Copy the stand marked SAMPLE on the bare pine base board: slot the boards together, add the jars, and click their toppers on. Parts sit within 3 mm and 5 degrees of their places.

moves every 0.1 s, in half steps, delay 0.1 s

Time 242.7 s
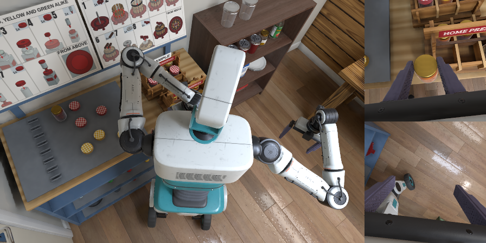C561 R652765370500600500585500447128e656728302 L511766418470585544584501555050e466684416

L567498547508510503500
L562500550510508503500
L560500554512508503500
L551504563511508505500
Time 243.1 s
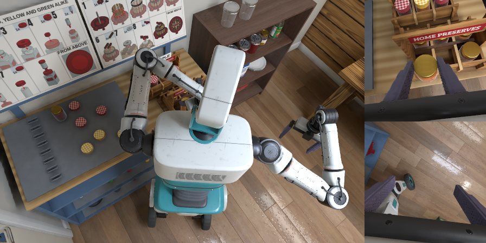C561 R652765370500600500585500447128e656728302 L525766429470581551587501550050e478686416

L538506565509506505500e535506496
L522504553508504503500
L510502535506502501500
L504502521
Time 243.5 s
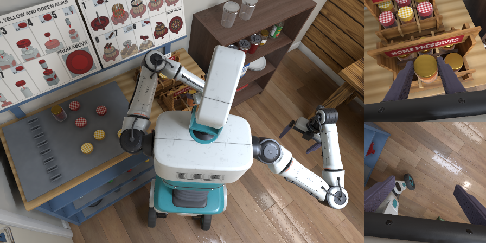C561 R652765370500600500585500447128e656728302 L531767440469577556588500547050e483687415

L502500514
hold
hold
L500498498502500500500
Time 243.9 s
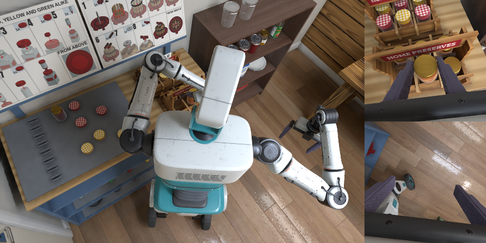C561 R652765370500600500585500447128e656728302 L531767442470577556588500547050e483688415

L500498500
hold
L496500503
L493500505
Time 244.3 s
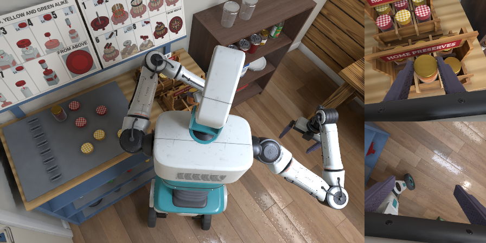C561 R652765370500600500585500447128e656728302 L531767442469576557588500547050e483688415

L491502507
L491502507
L496504503
L500506502
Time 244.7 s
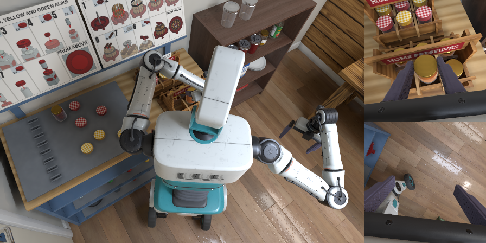C561 R652765370500600500585500447128e656728302 L529768443470576557588500547050e481688416

L500508500
L500510500
L500510498
L502510498
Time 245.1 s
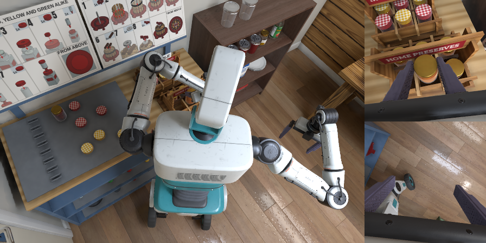C561 R652765370500600500585500447128e656728302 L529771443469576557588500547050e482689416

L502510498
L500510500
L498510500
L498510500
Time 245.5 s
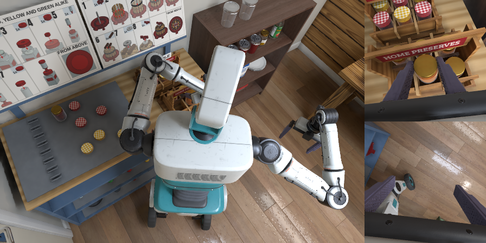C561 R652765370500600500585500447128e656728302 L529773443469576557588500547050e482691416

L500510498
L500508498e506500499
L500508500
L500510500
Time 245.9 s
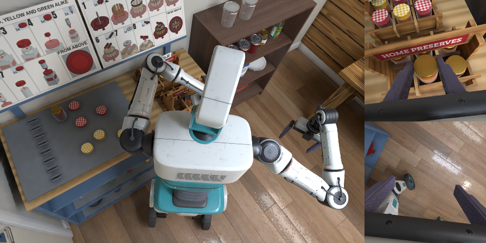C561 R652765370500600500585500447128e656728302 L529776443469576557588500547050e483692416

L500512498
L500510498
L500510500
L500510500
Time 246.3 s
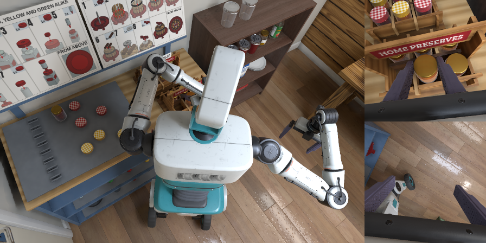C561 R652765370500600500585500447128e656728302 L529778443469576557588500547050e484694417

L500510500
L502510500
L500510500
L500510498
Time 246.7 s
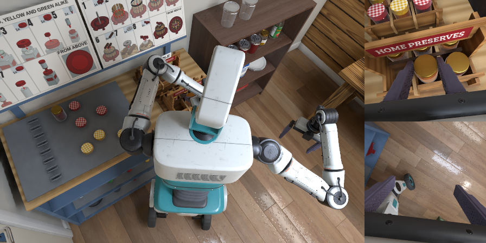C561 R652765370500600500585500447128e656728302 L529781443469576557588500547050e484695417

L500510498
L500510498
L500508500
L500504500
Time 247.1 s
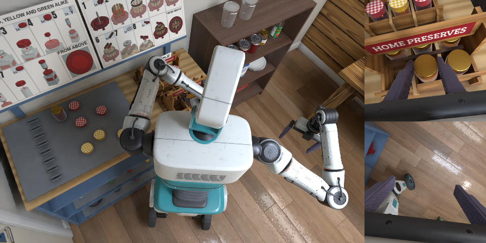C561 R652765370500600500585500447128e656728302 L529783443469576557588500547050e485697417

L500504500
L500506500
L500506500
L500504500
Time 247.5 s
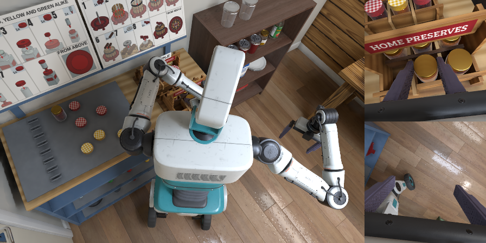C561 R652765370500600500585500447128e656728302 L529785443469576557588500547050e485698417

L500504500
L500504498
L500504500
L500498500
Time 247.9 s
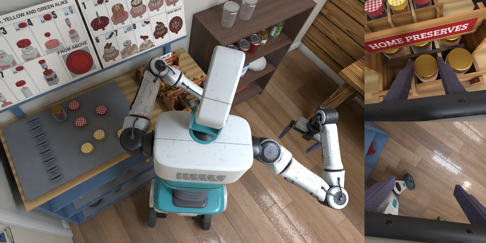C561 R652765370500600500585500447128e656728302 L529785443469576557588500547050e485698417

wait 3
L500500500
hold
L500500500500500500515
L500500500500500500507
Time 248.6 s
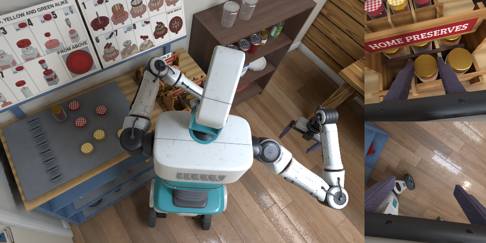C561 R652765370500600500585500447128e656728302 L529785443469576557588500547050e485698417

hold
hold
hold
hold
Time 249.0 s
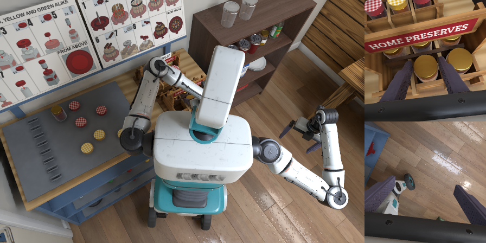C561 R652765370500600500585500447128e656728302 L529785443469576557588500547057e485698417

hold
L503488492
L508474485
L510464481
L511462479
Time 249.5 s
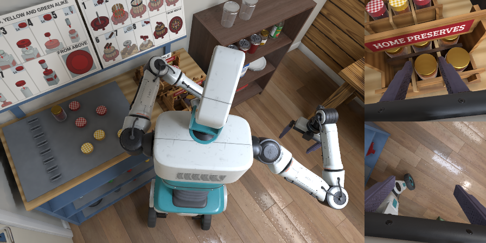C561 R652765370500600500585500447128e656728302 L530780440470576557588500547057e485696417

L508474487
hold
L500500500
hold
L498500498
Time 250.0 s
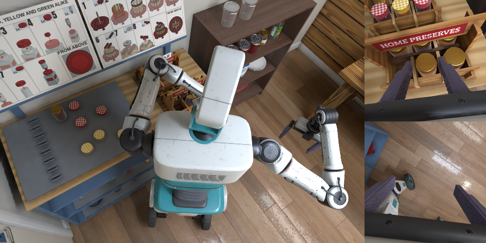C561 R652765370500600500585500447128e656728302 L531777439469576557588500547057e486694416

L495496489494500497500
L489492478487500494500
L476488465479500489500
L464488451474500485500e421484504
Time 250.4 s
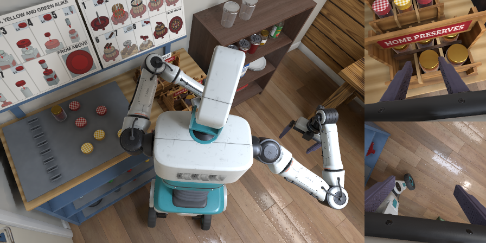C561 R652765370500600500585500447128e656728302 L529775434473582550588501547057e479693417

L450490448470500484500
L440494446470500484500
L428496449470498484500
L420498450471498486500
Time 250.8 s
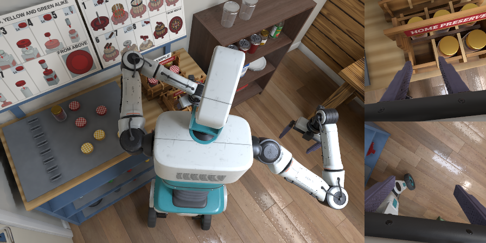C561 R652765370500600500585500447128e656728302 L516774423484594530588500547057e455692416

L417498456473498487500
L414500461475498489505
L408500479483496494500e387508440
L403500498494496499504
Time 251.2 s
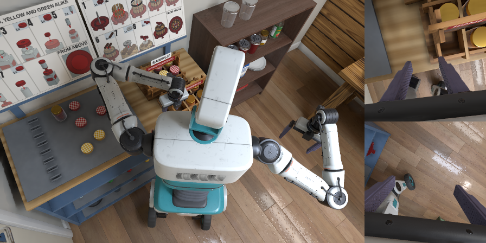C561 R652765370500600500585500447128e656728302 L497773415492599514588500548057e428695406

L405500519
L405500533504498502500
L407502539503496504500
L409504539503496504500e447508437
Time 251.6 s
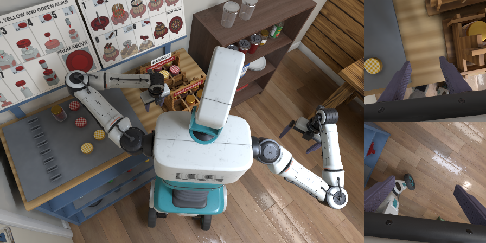C561 R652764370500600500585500447128e656729302 L476774421491598515587500550061e410698390

L407506533505498505503
L404506525505498505500
L400508512507496507500
L399506506509496507500
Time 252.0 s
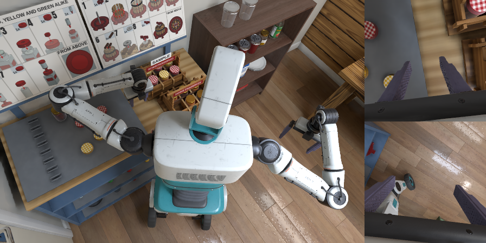C561 R652765370500600500585500447128e656728302 L455775427488597519586500552063e399702374

L399504500511496507500
L402502494511496507500
L403502488509498507500
L403502486509498507500
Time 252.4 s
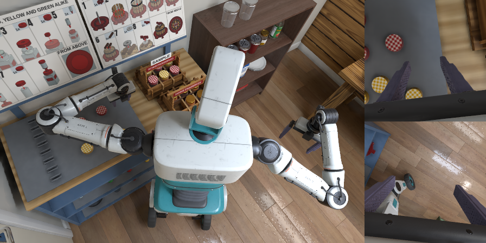C561 R652765370500600500585500447128e656728302 L433776425484595526585500553064e393708353

L403504486509496509500
L403506484511496509500
L403504482511496507500e507526408
L402502478511496507500
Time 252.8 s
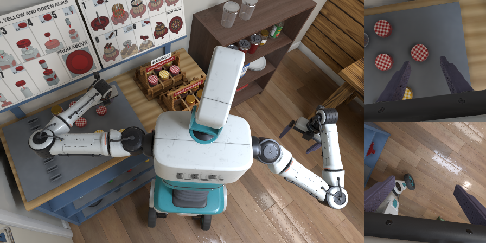C561 R652765370500600500585500447128e656728302 L411777422478592533583500555064e392713333

L404502474511496507500
L405502470509496509500e522520422
L405502468511496509500
L405504468511496509500
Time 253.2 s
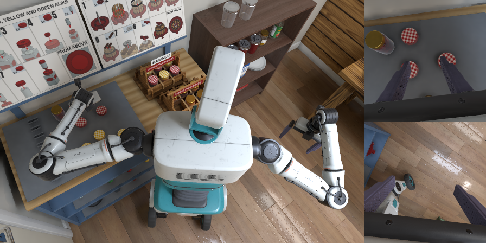C561 R652764370500600500585500447128e656728302 L390777416472587540582500558064e397717315

L405506470511496509500e527514445
L404504478511496509500
L404508492511496507500
L409512505507498507500e500506500
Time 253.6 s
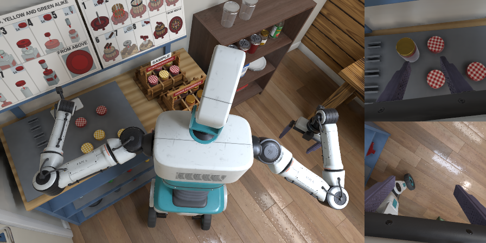C561 R652765370500600500585500447128e656728301 L369779412466582546580500560064e401719306

L430512512505500505500
L456506513
L477504509502498502500
L487502506
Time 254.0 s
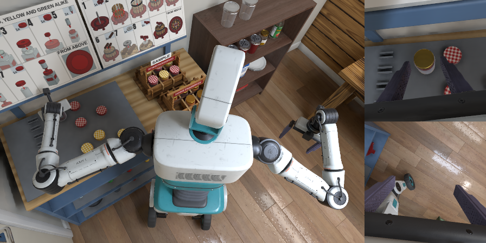C561 R652765370500600500585500447128e656728301 L358781414464580547580501560064e400719309

L494500503
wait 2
L500500500
hold
L498504502
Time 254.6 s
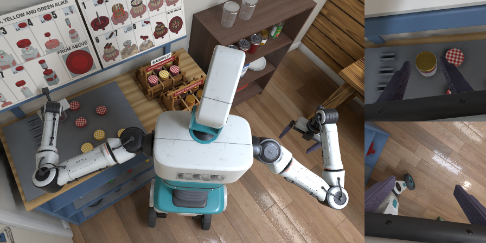C561 R652765370500600500585500447128e656728302 L357781414463580548580501560064e400719309

L497510506
L495516509
L490524513
L488526513502500500497
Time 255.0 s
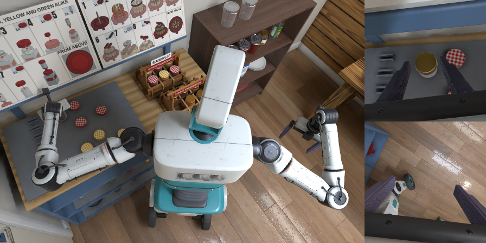C561 R652765370500600500585500447128e656728302 L356784416463580547580501560064e399719312

L493520511502500500508
L497512508e497506508
hold
hold
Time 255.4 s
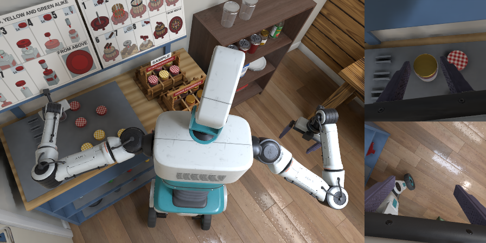C561 R652765370500600500585500447128e656728302 L355787418463580548580500560062e398720313

L500498500500500500497
hold
hold
L498500500500500500508
hold
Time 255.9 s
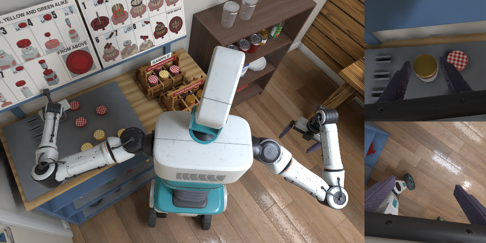C561 R652765370500600500585500447128e656728302 L354787418463580548580500560059e398720313

L500500500500500500497
hold
hold
L500502500500500500508
hold
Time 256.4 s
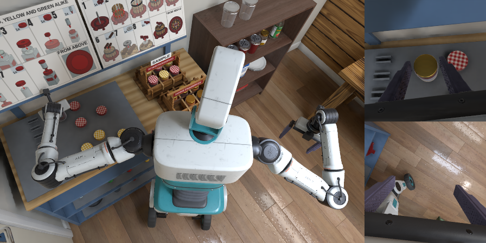C561 R652765370500600500585500447128e656728302 L354787418463580548580500560056e398720314

L500500500500500500497
hold
hold
L500500500500500500497
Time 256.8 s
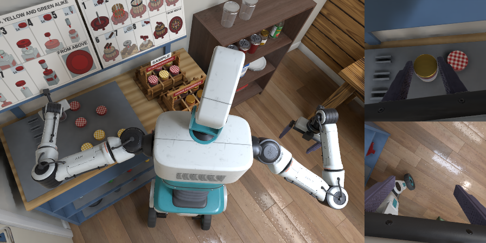C561 R652765370500600500585500447128e656728302 L354787418463580548580500560053e398720314

hold
L500500500500500500497
hold
hold
L500500500500500500496
L500500500500500500508
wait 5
L500496498500500500490
L502490496
L509484491
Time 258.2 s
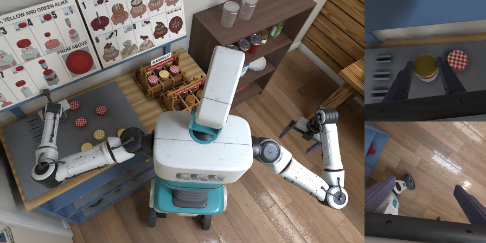C561 R652765370500600500585500447128e656728302 L355787417463580548580500560050e398719313

L518478484
L536466484500500500500
L554460490e511504477
L568464504
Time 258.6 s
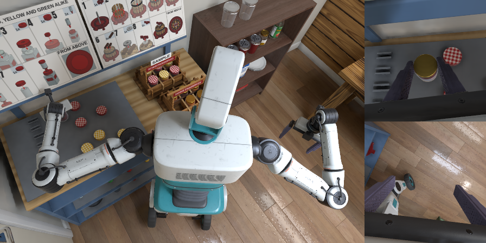C561 R652765370500600500585500447128e656728302 L362780414463580548580501560050e400720308

L575472515
L578482522e494500515
L578492524
L577496528
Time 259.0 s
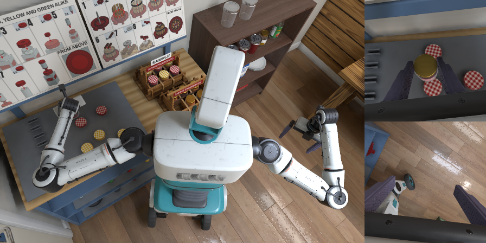C561 R652764370500600500585500447128e656728302 L379776418463580548580501561050e399719311

L577500530498500498500
L575500529e480494552
L573498529498500498500
L575498531
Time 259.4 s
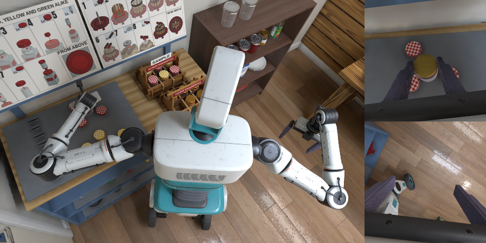C561 R652765370500600500585500447128e656729302 L395776424464581546579501561050e395717322

L577498532498500498500
L575498531
L575498529
L577500526498498498500
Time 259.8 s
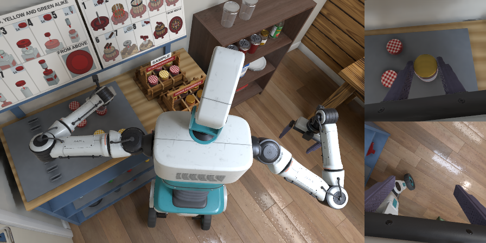C561 R652765370500600500585500447128e656728302 L412776431464581546579501561050e392712340

L580500522
L580500522e512468600
L578498520498500498500
L579498516498498498500e528468596
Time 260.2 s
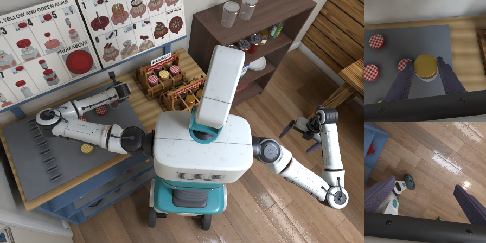C561 R652764370500600500585500447128e656727301 L429776436464583544578501562050e394706362

L579500514498498498500
L581498512498498498500
L584500506
L583498500498498498500e554482583
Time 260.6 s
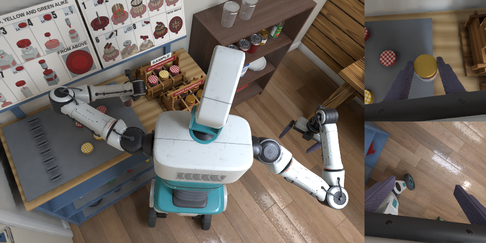C561 R652764370500600500585500447128e656728302 L447777438465584542577501564050e404701382

L582498492496498498500
L580494486
L577494477497500496500
L574492471497498496500e556488551
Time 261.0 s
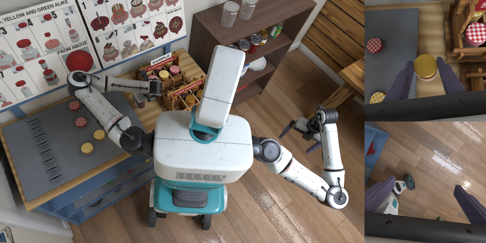C561 R652765370500600500585500447128e656728302 L465776435466585539576501565050e416699398

L571490466497498496500
L567486462
L562484455498502498500
L559480449
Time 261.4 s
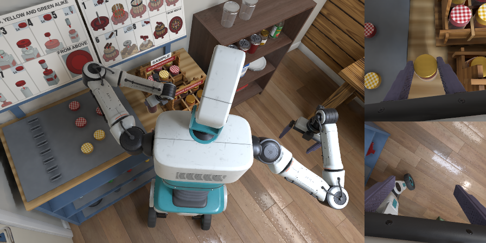C561 R652765370500600500585500447128e656728302 L479773426467587538576500565050e429697407

L559476445e569480533
L559476445498502500500e577458528
L558476453e580452522
L564480470500498500500e591448517
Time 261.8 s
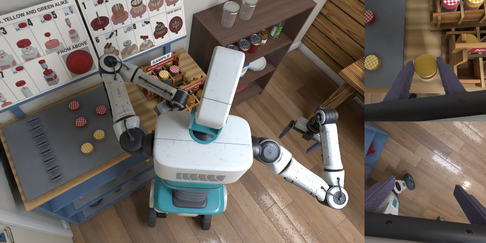C561 R652764370500600500585500447128e656728302 L492768415468587537577501564050e446690413

L572486489502494500500e595460514
L578488508502492500500e592472507
L576490519502492502500e587470499
L571494533506490503500
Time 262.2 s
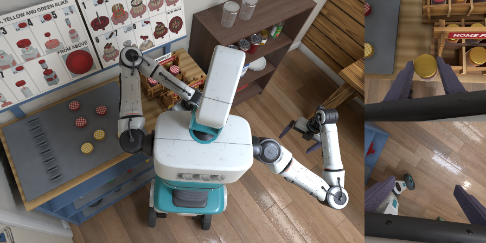C561 R652765370500600500585500447128e656728302 L508766415464586536573501569050e467682415

L561498544507486505500e575498497
L542504555509482507500
L521508559509480509500e551502494
L500508546507484507500e533488492
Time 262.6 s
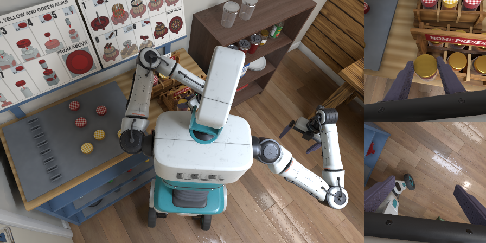C561 R652765370500600500585500447128e656728302 L518767426454582535563502578050e481683414

L490504533506490503500
L487500521504494500500
L490500513
L495498507500498500500
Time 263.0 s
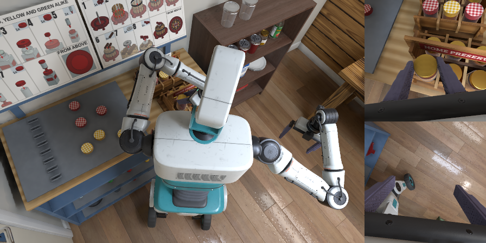C561 R652765370500600500585500447128e656728302 L516767431451580535558500581050e482682414

hold
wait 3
L502500498
hold
L500498498
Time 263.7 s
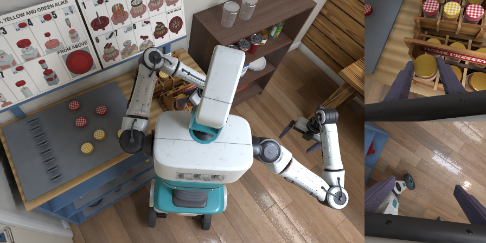C561 R652765370500600500585500447128e656728302 L516768431451580534558500582050e481682414

hold
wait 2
L500500502
L496500503
L491500505
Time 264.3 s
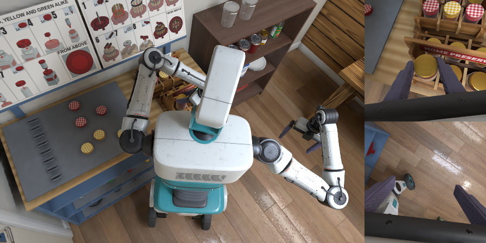C561 R652765370500600500585500447128e656728302 L516768432451580534558500582050e481682414

L491500505
L491502505
L493504505
L498506502
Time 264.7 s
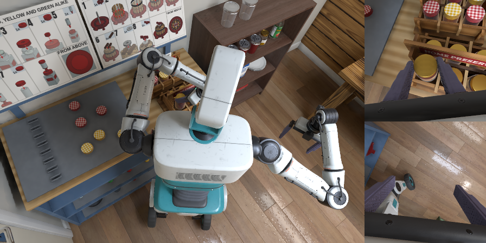C561 R652765370500600500585500447128e656728302 L514768433451580534558500582050e479682414

L500508500e510500499
L502510500502500502500
L502508502
L500510500500500500500
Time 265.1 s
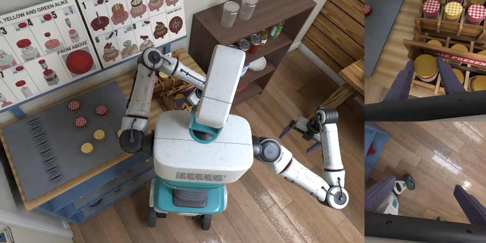C561 R652765370500600500585500447128e656728301 L514770433450580535558500582050e481683414

L500510500
L500510500
L500508500
L500508498
